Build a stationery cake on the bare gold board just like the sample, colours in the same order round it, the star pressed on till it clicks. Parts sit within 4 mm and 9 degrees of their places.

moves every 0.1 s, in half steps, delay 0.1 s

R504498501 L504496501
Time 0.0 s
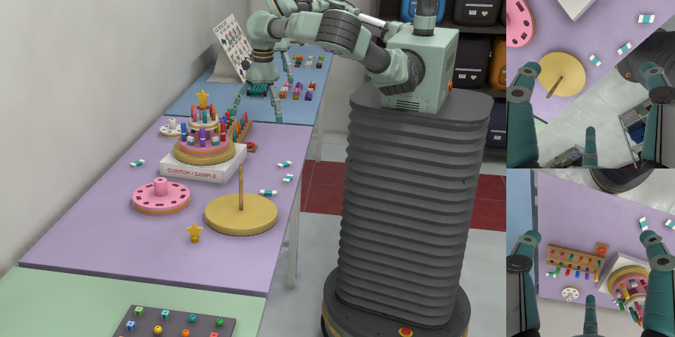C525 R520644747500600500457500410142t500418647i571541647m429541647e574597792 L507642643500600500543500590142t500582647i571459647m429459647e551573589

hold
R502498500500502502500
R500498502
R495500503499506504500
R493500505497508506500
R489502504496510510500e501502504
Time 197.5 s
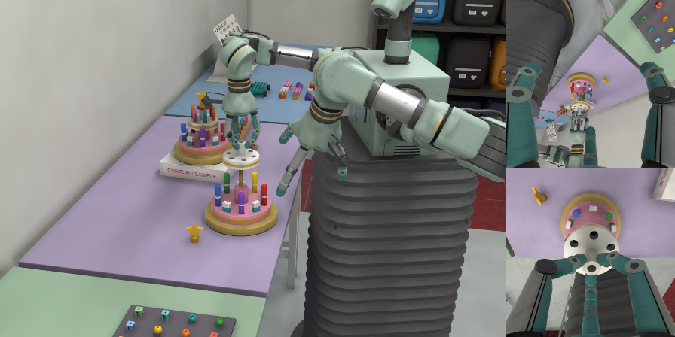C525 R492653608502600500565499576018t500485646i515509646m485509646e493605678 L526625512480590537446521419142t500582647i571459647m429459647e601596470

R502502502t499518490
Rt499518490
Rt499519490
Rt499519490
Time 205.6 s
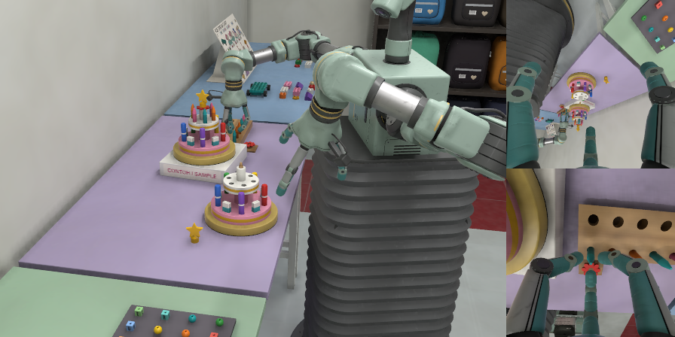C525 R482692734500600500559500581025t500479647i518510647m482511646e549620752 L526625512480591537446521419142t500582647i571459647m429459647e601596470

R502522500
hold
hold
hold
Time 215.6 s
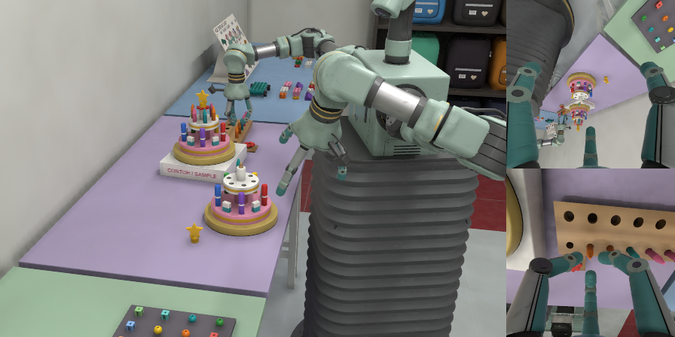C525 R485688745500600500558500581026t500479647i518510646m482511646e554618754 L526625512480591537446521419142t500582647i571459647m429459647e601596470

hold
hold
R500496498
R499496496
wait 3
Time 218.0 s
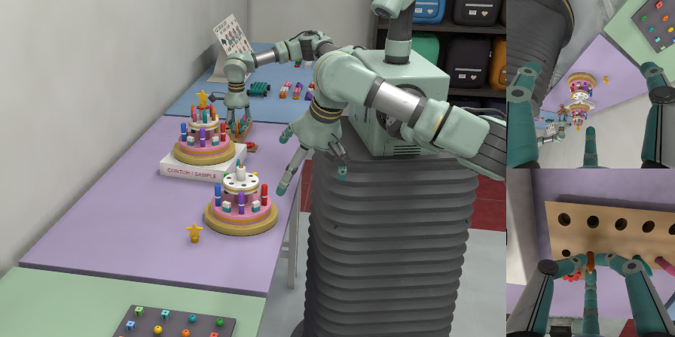C525 R484696745500600500558500581012t500487647i512507647m488507647e552620753 L526625512480591537446521419142t500582647i571459647m429459647e601596470

Rt500502499i497498499m503498499
Rt500507496i490494494m509494494
Rt500512492i484491489m515491489
Rt500514492i483490488m517490488
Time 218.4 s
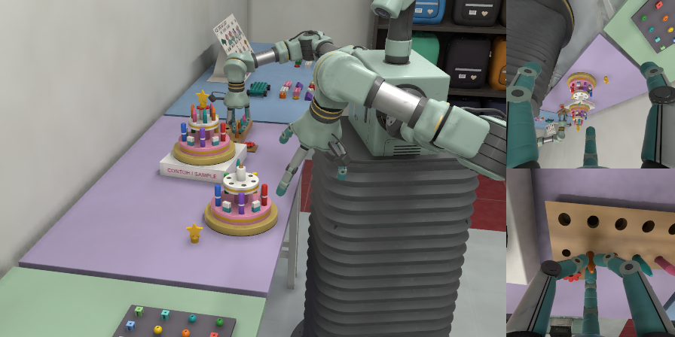C525 R484696745500600500558500581008t500489646i510506646m489506646e552620753 L526625512480591537446521419142t500582647i571459647m429459647e601596470

Rm517491490
Ri484491490
hold
hold
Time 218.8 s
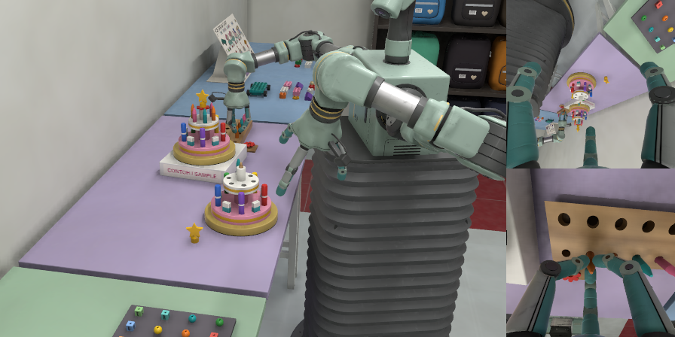C525 R484696745500600500558500581007t500490646i510506646m489506646e552620753 L526625512480591537446521419142t500582647i571459647m429459647e601596470

R502480498
R502458498
R502418490500498500500
R502386476500494500500
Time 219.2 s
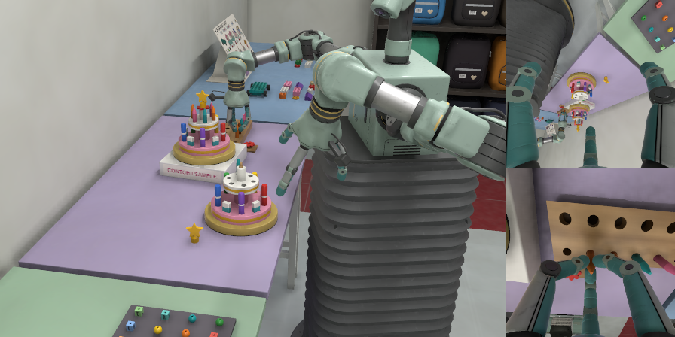C525 R484692745500600500558500581007t500490646i510506646m489506646e553619754 L526625512480591537446521419142t500582647i571459647m429459647e601596470

R502364439500484500500
R501358403500472500500
R501378365500462500500i485490490m517492489
R499406342500456500500e436462471
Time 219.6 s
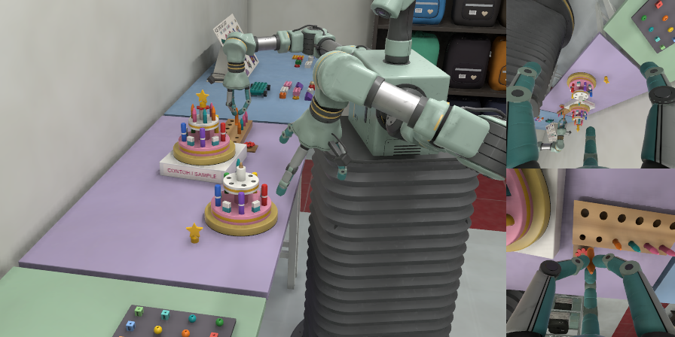C525 R484668731499600500547500588007t500490646i510506646m489506646e551614753 L526625512480591537446521419142t500582647i571459647m429459647e601596470

R501446330500452498500e423464463
R501472326500450498500e414472456
R503492326498450498500
R501498326498450500500
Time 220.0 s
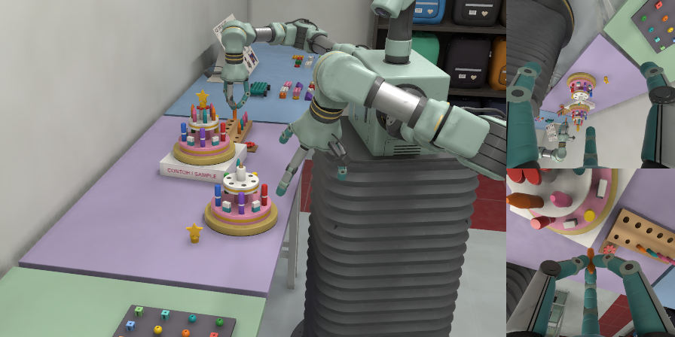C525 R484661706500600501524499597007t500489646i510506646m490506646e538609746 L526625512480591537446521419142t500582647i571459647m429459647e601596470

R501500326498452500500
R501500326498452500500
R503502326498452500500
R503502326498450500500
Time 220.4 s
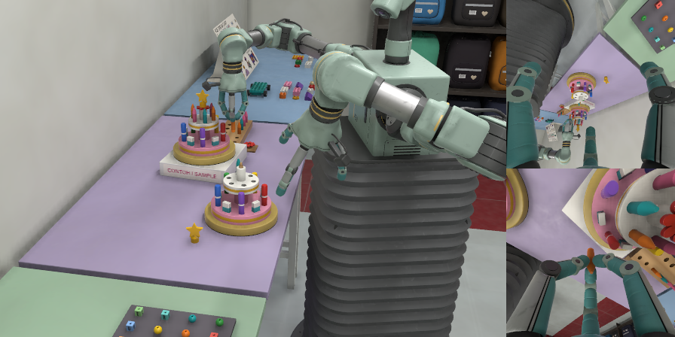C525 R484662673500600501492499600007t500489646i510506646m490506646e520607732 L526625512480591537446521419142t500582647i571459647m429459647e601596470

R503504326498450500500
R501504326498450500500
R501504326498452500500
R501504328500452500500
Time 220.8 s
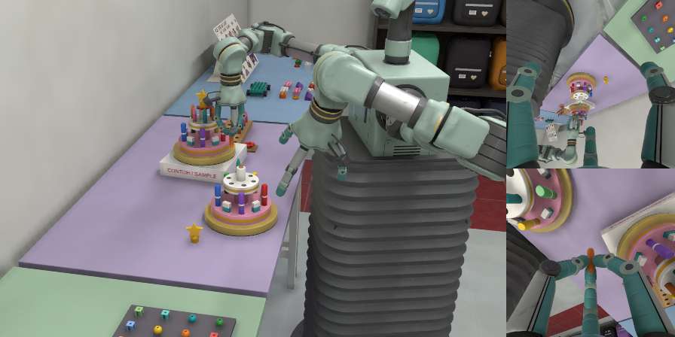C525 R483663643501600501464500593007t500489646i510506646m490506646e503606710 L526625512480591537446521419142t500582647i571459647m429459647e601596470

R502504336500454500500
R502504348500456502500
R503502381498466502500
R503500417498476502500
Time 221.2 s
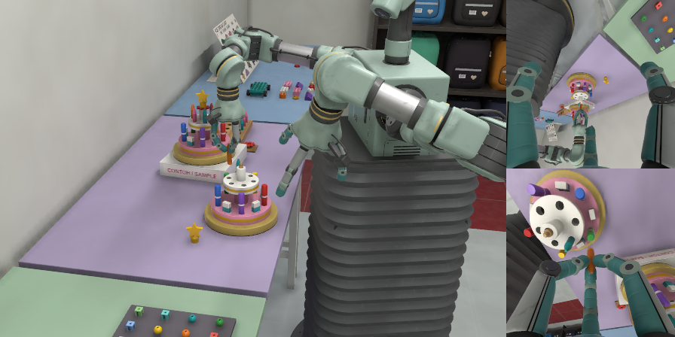C525 R483664616500600501441499581007t500490646i510506646m490506646e494604686 L526625512480590537446521419142t500582647i571459647m429459647e601596470

R503498458498486500500
Ri485489490m516493490
hold
hold
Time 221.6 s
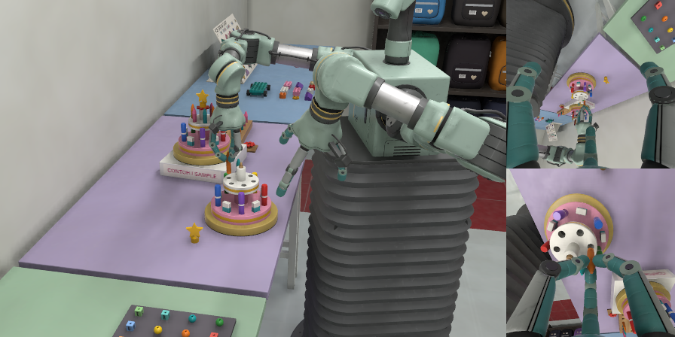C525 R483664611501600501437500577007t500489646i510506646m490506645e493604680 L526625512480590537446521419142t500582647i571459647m429459647e601596470

hold
hold
hold
hold
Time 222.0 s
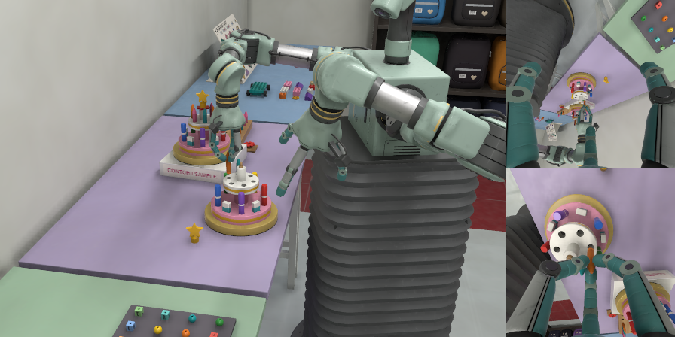C525 R483664611501600501436500577007t500489646i510506646m490506645e493604680 L526625512480590537446521419142t500582647i571459647m429459647e601596470

R503498505
hold
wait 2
R501504504497500504500
R503512505495500507500
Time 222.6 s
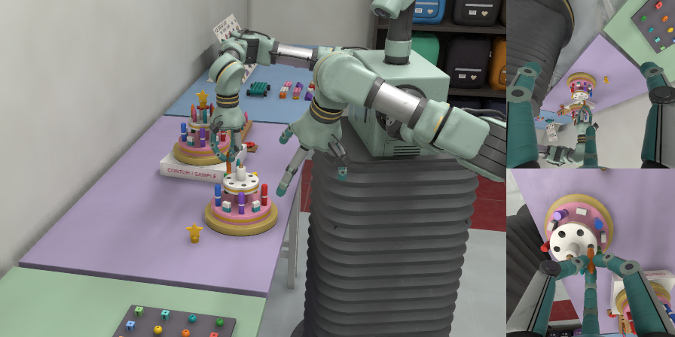C525 R483664611500600500437500577007t500489646i510506646m490506645e493604681 L526625512480590537446521419142t500582647i571459647m429459647e601596470

R503518505
R506520503
R502520502
R504524503
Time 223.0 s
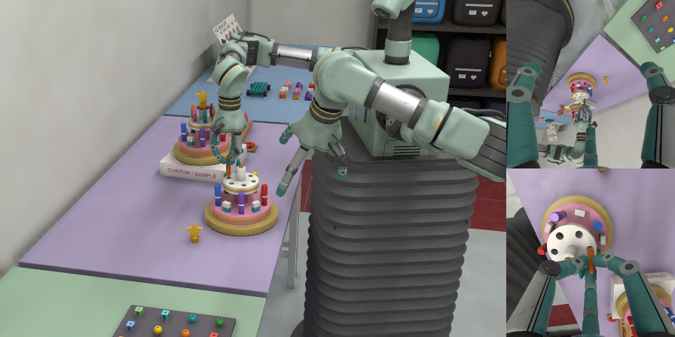C525 R484667611497600498437500577007t500489646i510506646m490506645e493607682 L526625512480590537446521419142t500582647i571459647m429459647e601596470

R502524502
R502522502
R502514502
hold
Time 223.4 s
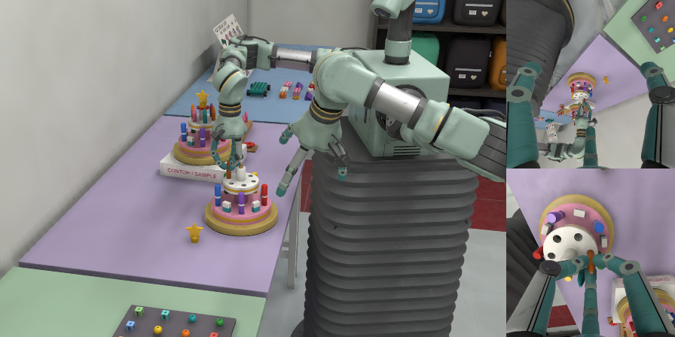C525 R484671611497600498437500577007t500489646i510506646m490506645e493610682 L526625512480590537446521419142t500582647i571459647m429459647e601596470

hold
hold
Rt500510495i488492493m512494494
Rt500503498i496497498m504498498
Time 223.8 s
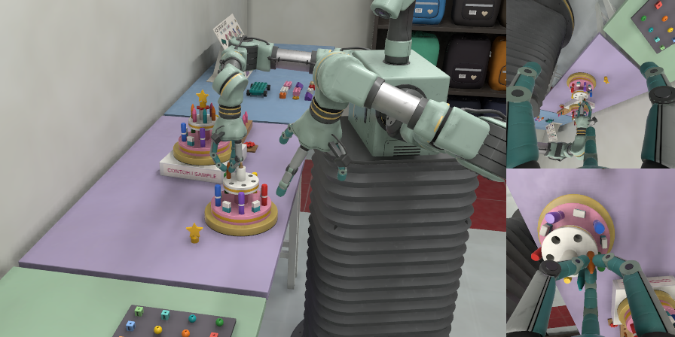C525 R484672611497600498437500577007t500489646i511506646m490506646e493610682 L526625512480590537446521419142t500582647i571459647m429459647e601596470

Rt500499500i501500500m499500500
Rt500498500i502501500m498501500
Rt500497500i502501500m498502500
Ri502501500m498502500
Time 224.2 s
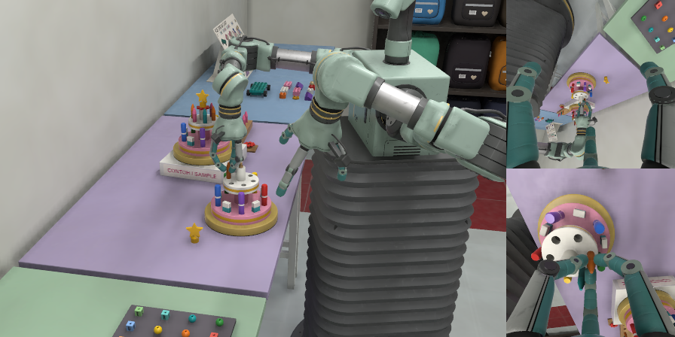C525 R484672611497600498437500577013t500486646i513507646m487508646e493610682 L526625512480590537446521419142t500582647i571459647m429459647e601596470

hold
Rt500498500i501501500m499500500
R502494502t500498500i501501500m499500500
R502480502t500498500
R502462502t500495500i504502500m496502500
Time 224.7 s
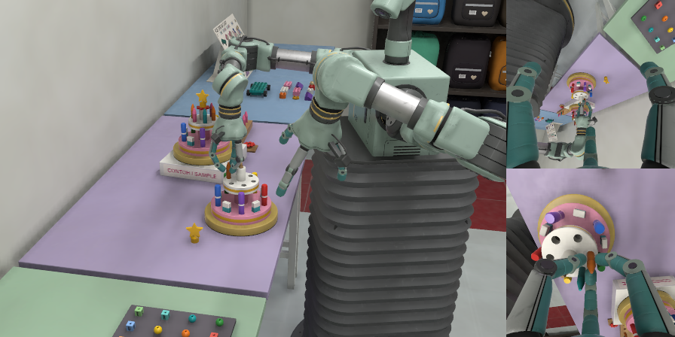C525 R484671611497600498436500577017t500484646i514508646m486508646e493609682 L526625512480590537446521419142t500582647i571459647m429459647e601596470

R503444507500502500500
R504438515500504500500e505468507
R503452545500512500500
R504472578500520500500
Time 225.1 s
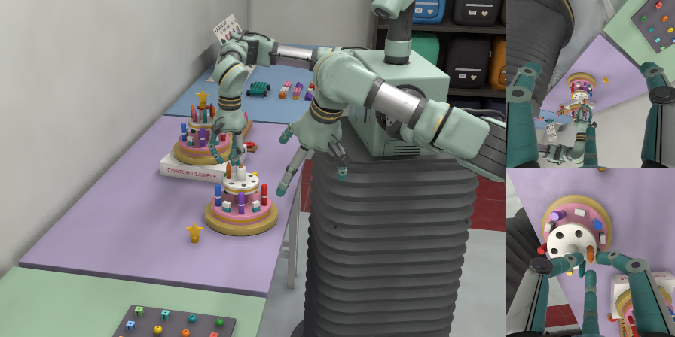C525 R484663612497600498438500578025t500479646i518510646m483510646e494604684 L526625512480590537446521419142t500582647i571459647m429459647e601596470

R501488620500530500500
R502496650500538500500
R503498669500544498500
R506498675500546498500
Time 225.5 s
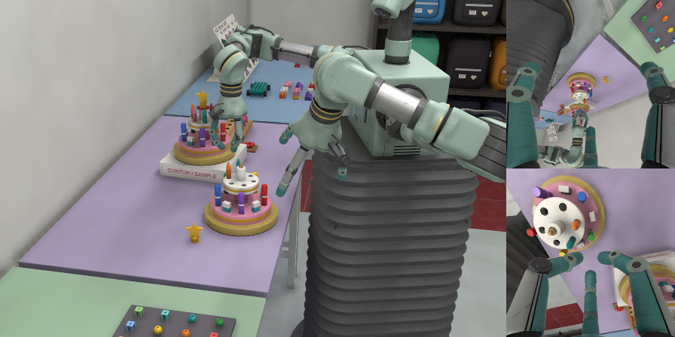C525 R484661636497600499455500589025t500479646i518510646m482510646e501604705 L526625512480590537446521419142t500582647i571459647m429459647e601596470

R507498673502546498500
R507498673502546498500
R505498673502544498500
R505498673500544498500
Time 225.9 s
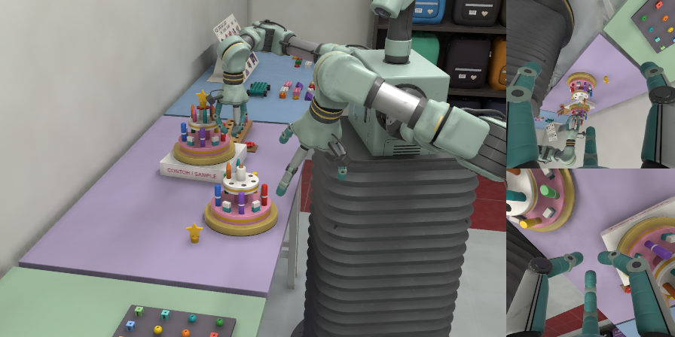C525 R485661665498600500480500598025t500479646i518510646m482510646e516605728 L526625512480590538446521419142t500582647i571459647m429459647e601596470

R504498675500544498500
R504498675500546500500
R504504675502546500500
R505512673502546500500
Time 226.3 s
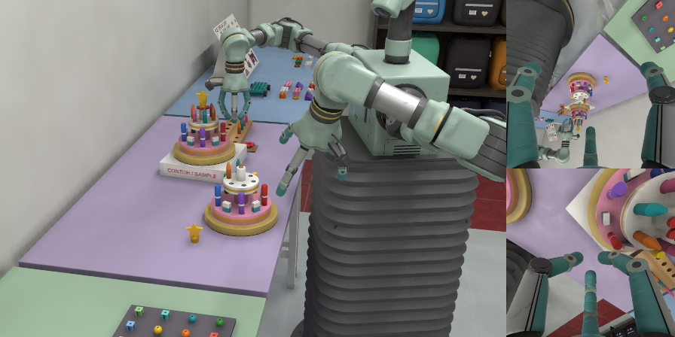C525 R485661690498600500503500600025t500479646i518510646m482510646e535608744 L526625512480590537446521419142t500582647i571459647m429459647e601596470

R505532673500546498500
R505552673500546498500
R505576673500546498500
R505592673502544498500
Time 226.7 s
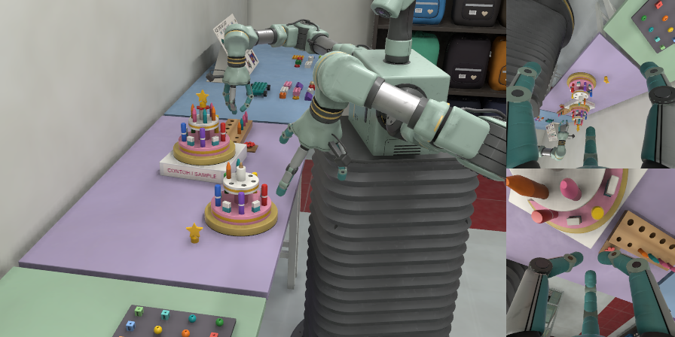C525 R485669723500600500533500594025t500479646i518510646m482510646e550613752 L526625512480590537446521419142t500582647i571459647m429459647e601596470

R506594667502542500500
R506586653502540500500
R505566620502532500500
R503544583502522500500
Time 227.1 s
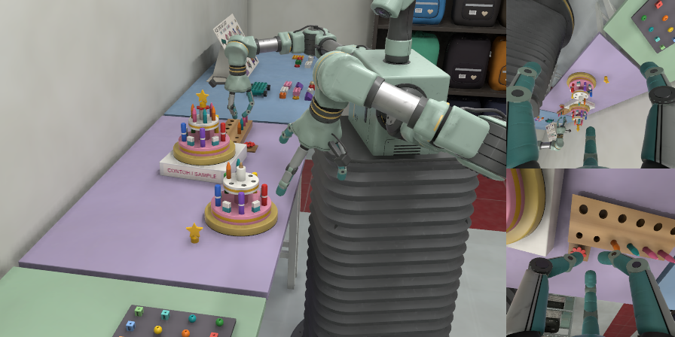C525 R486684749501600500554500584025t500479646i518510646m482510646e556617754 L526625513480591537446521419142t500582647i571459647m429459647e601596470

R501522545502512502500
hold
hold
hold
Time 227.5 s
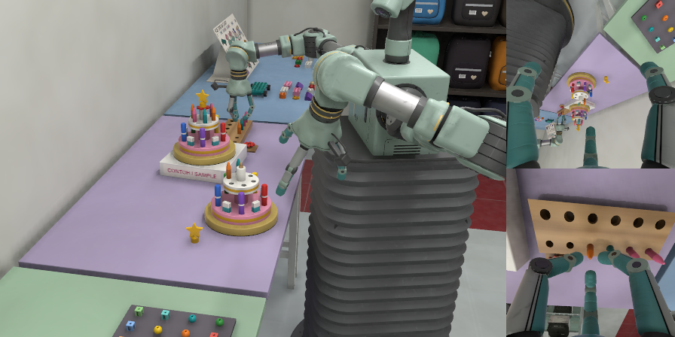C525 R486687755500600500559500581025t500479646i518510646m482510646e556618755 L526625512480591537446521419142t500582647i571459647m429459647e601596470

hold
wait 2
R501498496
hold
hold
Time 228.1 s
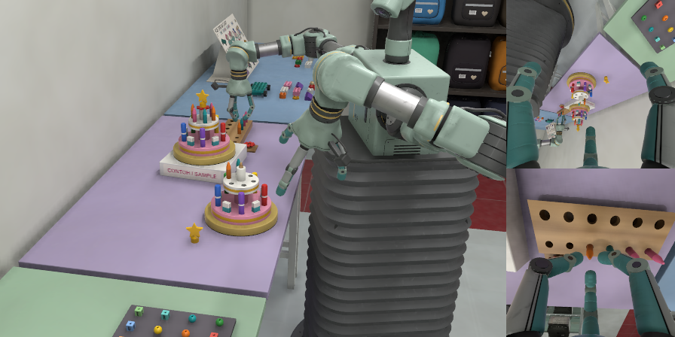C525 R486687755500600501559500581025t500479646i518510646m482510646e556618755 L526625512480591537446521419142t500582647i571459647m429459647e601596470

hold
hold
R502510500
R502524500498500500500
R502534500
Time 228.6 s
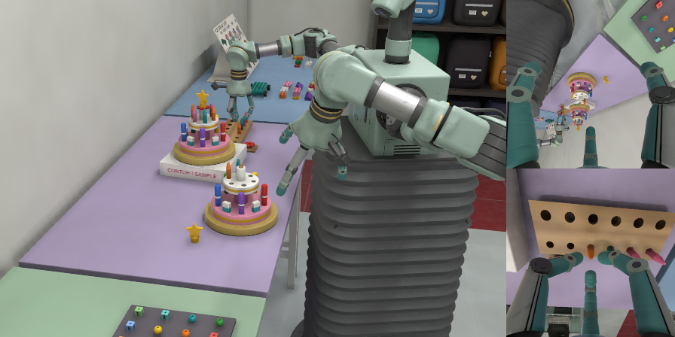C525 R486688755500600501559500581025t500479646i518510646m482510646e556618754 L526625512480591537446521419142t500582647i571459647m429459647e601596470

R504534501
R502528500
R502522500
hold
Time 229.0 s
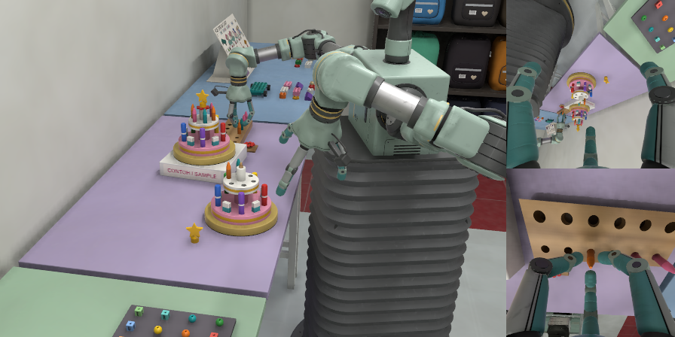C525 R486695755500600500559500581025t500479646i518510646m482510646e555620754 L526625512480591537446521419142t500582647i571459647m429459647e601596470

hold
hold
Rt500503500i497498500m503499500
Rt500504500i496498500m503498500
Ri496498500
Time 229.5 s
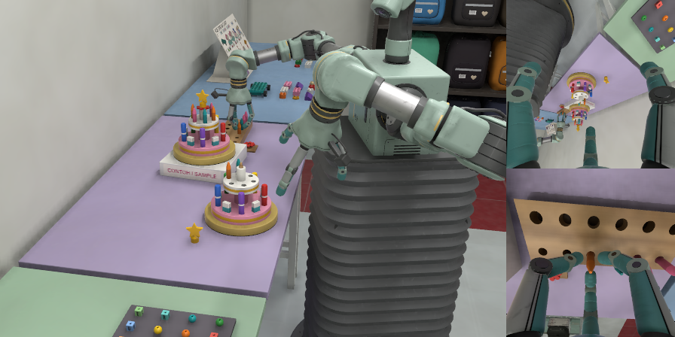C525 R486695755500600500559500581021t500482646i516509647m484509646e555620754 L526625512480591537446521419142t500582647i571459647m429459647e601596470

Rt500504500i496498500m503498500
Rt500504500i496498500m503498500
Rt500504500i496498500m503498500
Rt500504500i496498500m504498500
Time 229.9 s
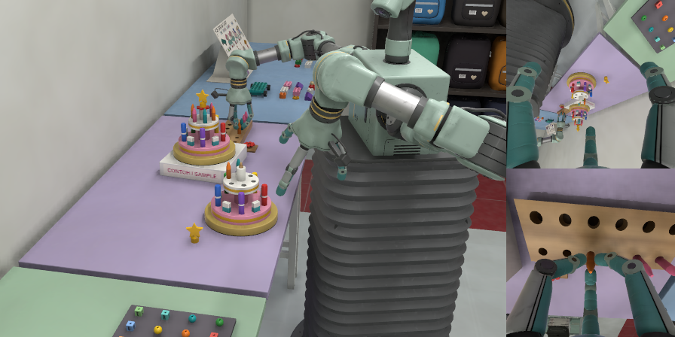C525 R486695755500600500559500581013t500486646i512507647m487508646e555620754 L526625512480591537446521419142t500582647i571459647m429459647e601596470

Rt500504500i495497500
Rt500502499i496498498m503498498
Rt500507496i490494493m510494494
Rt500512493i484491489m516491490
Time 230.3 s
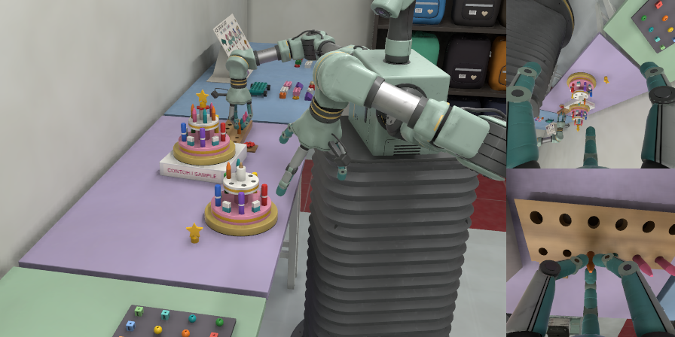C525 R486695755500600500559500581009t500488646i510506647m488506646e555620754 L526625512480591537446521419142t500582647i571459647m429459647e601596470

Rt500513493i484490489m517491490
hold
hold
R502480498
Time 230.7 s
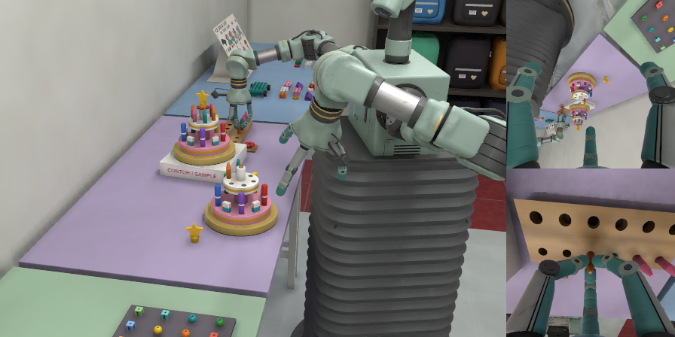C525 R486695755500600500559500581007t500489646i509506646m489506646e555620754 L526625512480591537446521419142t500582647i571459647m429459647e601596470

R502458498
R504418490
R506386475
R508362438500502500500
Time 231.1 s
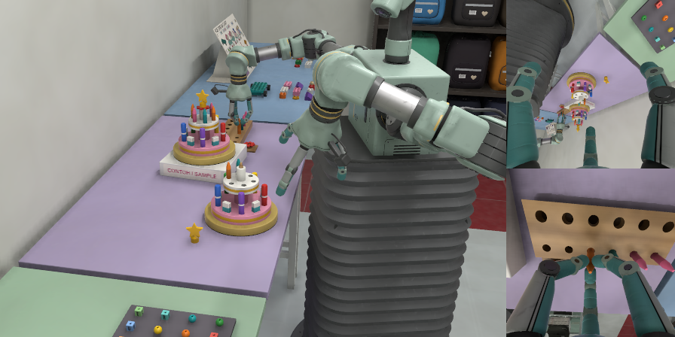C525 R486688754500600500559500581007t500489646i509506646m489506646e557618755 L526625513480591537446521419142t500582647i571459647m429459647e601596470

R512360401
R516382365500504498500
R517414341500506498500
R519452329500506498500e454478483
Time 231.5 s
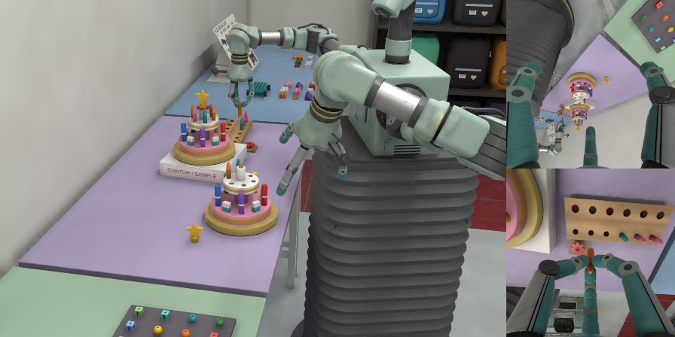C525 R488665734500600500560500580007t500489646i509506646m489506646e555614754 L526625512480591537446521419142t500582647i571459647m429459647e601596470

R520478323500506498500
R520492323498506498500
R520498323498506500500
R522500325498506500500
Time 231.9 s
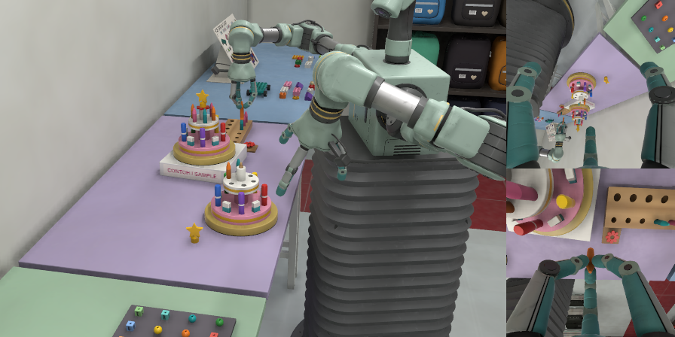C525 R491662708500600501563499578007t500489646i509506646m489506646e544611750 L526625512480591537446521419142t500582647i571459647m429459647e601596470

R522500325498506500500
R522498325
R520498325498506500500
R520498325498506500500
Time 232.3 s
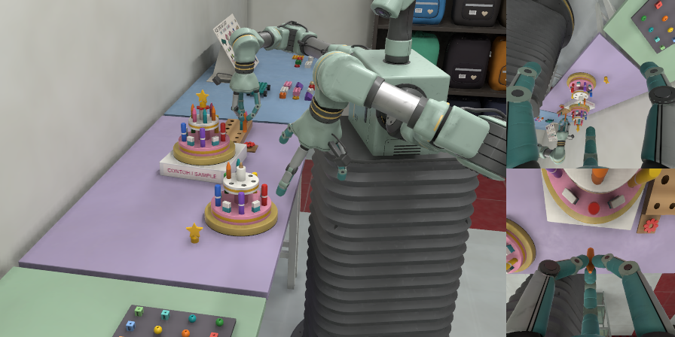C525 R494662675500600501565499576007t500489646i509506646m489506646e525611737 L526625512480591537446521419142t500582647i571459647m429459647e601596470

R520498325498506500500
R522498325498506500500
R522498327498506500500
R522500327498506500500
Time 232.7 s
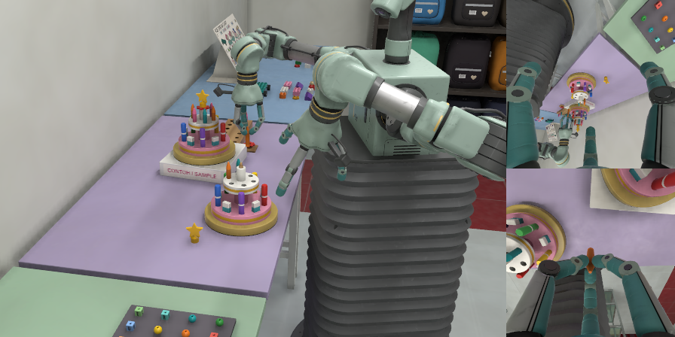C525 R497662645500600501568499573007t500489646i509506646m489506646e505611714 L526625512480591537446521419142t500582647i571459647m429459647e601596470

R519500329498506500500
R520504335498506500500
R518504347
R515504379498504500500
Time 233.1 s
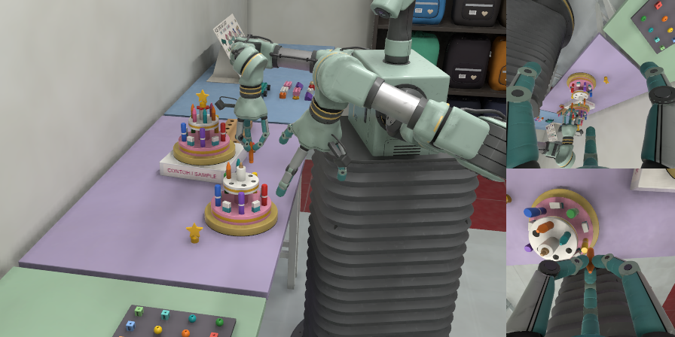C525 R499663620501600501570499571007t500488646i509506646m489506646e494612686 L526625512480591537446521419142t500582647i571459647m429459647e601596470

R511502417i485489490m516492490
R507502457
hold
hold
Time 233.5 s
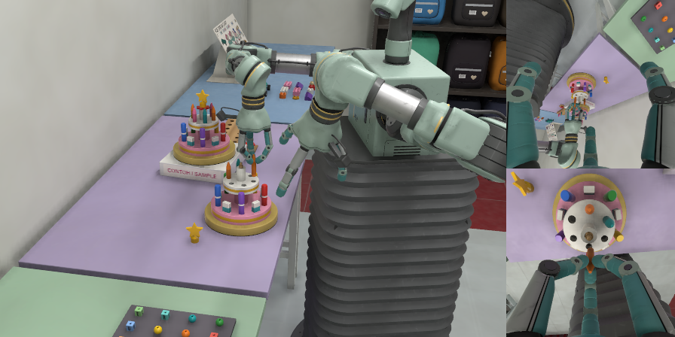C525 R501664606501600500571499570007t500488646i509506646m489506646e492613675 L526625512480590537446521419142t500582647i571459647m429459647e601596470

hold
hold
hold
hold
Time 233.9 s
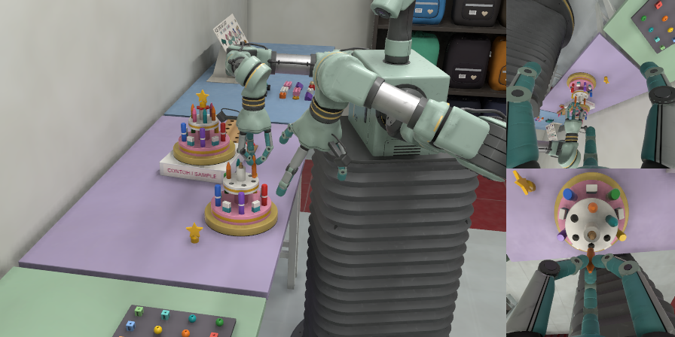C525 R501664606501600500571499570007t500488646i509506646m489506646e492613675 L526625512480590537446521419142t500582647i571459647m429459647e601596470

hold
R503496507
hold
hold
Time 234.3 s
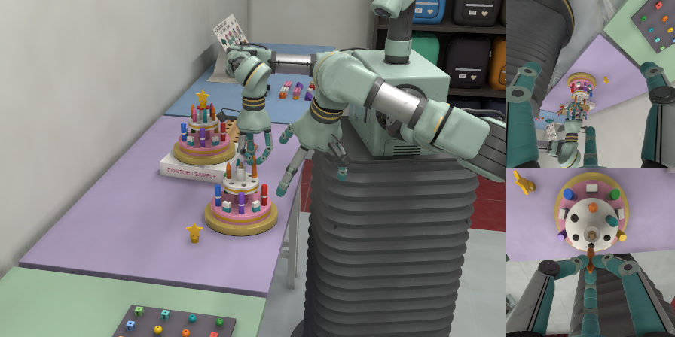C525 R501664606501600500571499570007t500488646i509506646m489506646e492613675 L526625512480590537446521419142t500582647i571459647m429459647e601596470

hold
R502498502
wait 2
R502506502501500504500
R502512502501500508500
R502518502
